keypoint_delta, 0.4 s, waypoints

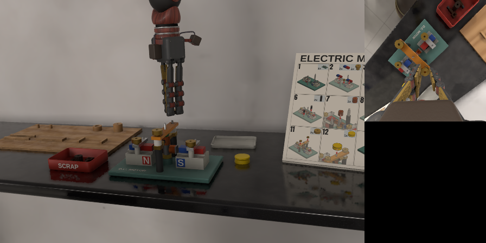R -39 224 1010, 0 100 -1, -50 1 87, 23. Camera 376, -1 26 97, 100 5 0

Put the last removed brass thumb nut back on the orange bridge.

R499504500499499504504499496
